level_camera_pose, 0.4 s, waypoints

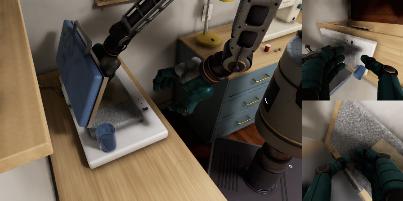R -308 714 931, -52 82 25, 76 58 -31, 16, tips 0 -24 232, 37 21 235, 0 21 234, -37 21 235. L 68 609 665, -48 79 38, 37 58 -72, 60, tips 0 46 232, 37 -42 235, 0 -43 234, -37 -43 234. Camera 1625, 0 69 72, 100 1 0
R423679483448582525576558469016t500500500i500500500m500500500r500500500 L517652416452579538537558428060t500500500i500500500m500500500r500500500

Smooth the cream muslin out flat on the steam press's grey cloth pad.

R422679483447581524575558469017r500500499 L517652416452579538537558428061i500499500m500501500
